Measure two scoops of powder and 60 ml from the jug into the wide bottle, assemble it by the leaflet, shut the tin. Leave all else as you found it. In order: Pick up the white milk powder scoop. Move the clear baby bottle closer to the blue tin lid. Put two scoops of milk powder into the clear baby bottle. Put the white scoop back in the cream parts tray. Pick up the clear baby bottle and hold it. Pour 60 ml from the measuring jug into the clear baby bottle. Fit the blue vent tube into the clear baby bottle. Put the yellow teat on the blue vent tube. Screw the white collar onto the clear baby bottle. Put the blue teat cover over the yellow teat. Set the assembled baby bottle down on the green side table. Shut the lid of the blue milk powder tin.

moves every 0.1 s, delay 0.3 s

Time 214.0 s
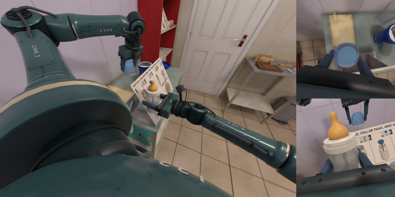C542 R500581336416510553553499584063e590560247 L477562377470590530570500571068e423515332 E550542

L532486456500503499500
L530486455499503499500
L530486454499503499500
L529487454499503499500e526474491
L527490455e526479494
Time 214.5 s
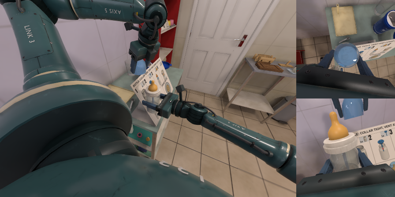C542 R500581336416510553553499585063e590560247 L494554355471590532574500567068e433499329 E550542

L521504465499502499500e523487498
L514518477
L507524489
L502522497
L500514500
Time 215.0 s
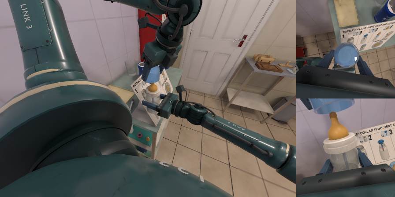C542 R500582336416510553553499585063e590560247 L506551335473590533577500564068e447487325 E550542

hold
hold
hold
L501501500
L502503501
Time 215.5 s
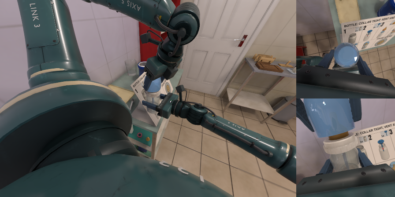C542 R500582336416510553553499585063e590560247 L507559332474591533577500564068e451487326 E550542

L503504501
L502504501
L500504500e502503504
L500504500e501506507
L500504500e501507507
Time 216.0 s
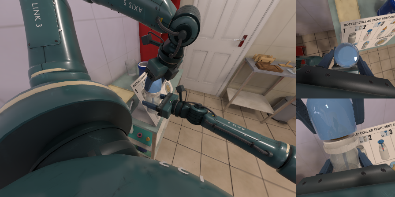C542 R500582336416510553553499584063e590560247 L508561332474591533577499564068e452487327 E550542

L500504500e501508507
L500504500e501506506
L500504500
L500505500
L500506500
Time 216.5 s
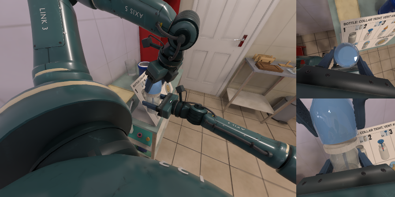C542 R501582336416511553554499584063e590560247 L508563332474591533577500564068e452489329 E550542

L500507500
L500507500
L499508500
L499509500
L500509500
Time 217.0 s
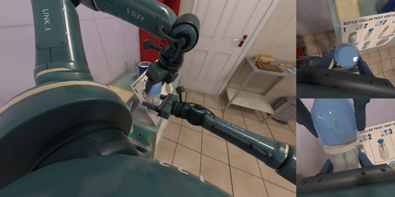C542 R501583336416511553554498584063e590561247 L508564332473590533577500564068e453490330 E550542

L500510500499500499505
L500510500
L499510500500500498505
L499510500
L499511500
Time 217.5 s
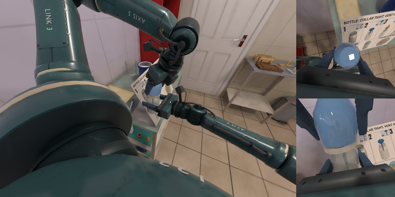C542 R500583336416511553553498584063e590560247 L508565332472590533577501563069e454490331 E550542

L499512500499500499500
R500500500500500500500 L500499500500500500505
hold
L500496500500500499505
hold
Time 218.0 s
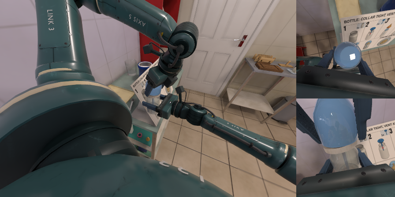C542 R500582336416510553554499584064e590560247 L508567332472590532577501564068e455490331 E550542

hold
L500500500
L500500500500500499492
L500500499502500496500
L499500498502500495500
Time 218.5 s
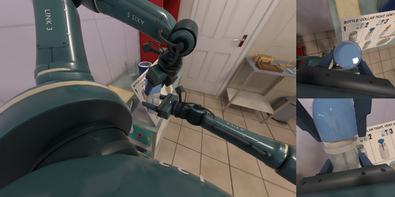C542 R500583336416511553553498584063e590561247 L508566332473591533577500564068e454490331 E550542

hold
L500500499
L501501500
L500502500
L500502500501500500500
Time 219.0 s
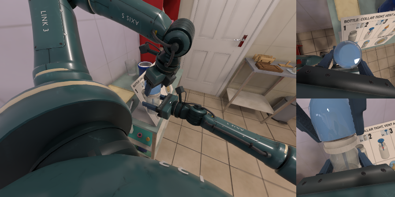C542 R501583336416511553554498584063e590561247 L508566332478591534577495564068e451491331 E550542

L500503500
hold
L500502500
hold
hold
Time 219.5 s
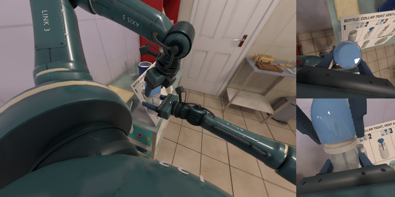C542 R500583336416511553554498584063e590561247 L508567332478591535577494564068e452491331 E550542

hold
L500502500
L500504500
L500505500
L500506500
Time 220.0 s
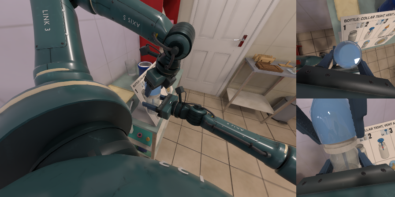C542 R501583336416511553554498584063e590561247 L508567332477591535577495564068e452491331 E550542

L500507500
L500505500
L500505500
L500506499
L500507499
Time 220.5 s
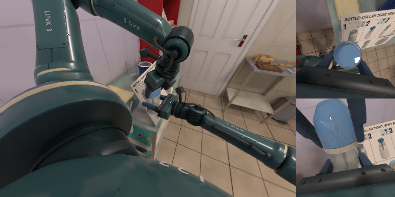C542 R501583336416511553554498584063e590561247 L508569332478591535577494564068e453491331 E550542

L500508500
L500509500
L499509500
L499510499
L500511499
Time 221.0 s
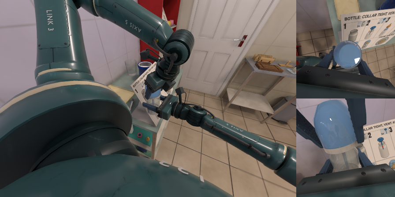C542 R501584336416511554554498584063e590561247 L508570332477591536577494564068e454491331 E550542

R500499500500500500500 L500499500499500499500
hold
hold
hold
hold
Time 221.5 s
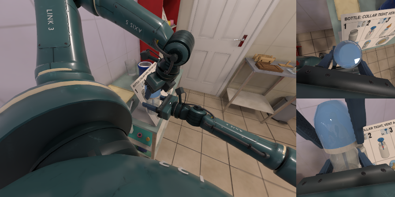C542 R501584336416511553554498584063e590562247 L508570332477590536577495564068e454490331 E550542

hold
hold
L500499500
L500498500
L500497500
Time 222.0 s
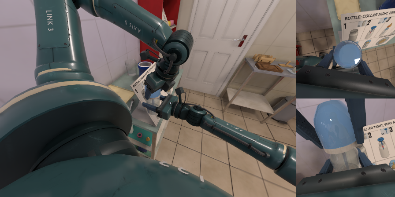C542 R501584336416512553554498584063e590561247 L508571332477591535577495564068e454491331 E550542

L500496500
L500496500
R500500500 L500501500
R500498500
hold
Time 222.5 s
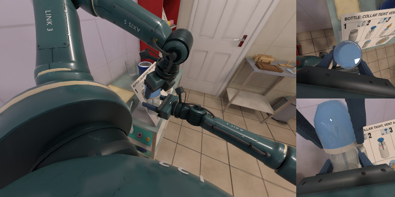C542 R501584336416512554554498584063e590561247 L508570332478591535577494564068e453491331 E550542

hold
hold
hold
L500499500
L500497499499500500500
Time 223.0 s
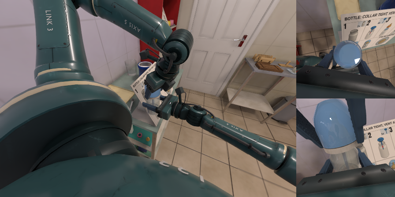C542 R501584336416512554554498584063e590561247 L508570332478591535577494564068e453491331 E550542

L500495500
L500494500
L500495500
hold
hold
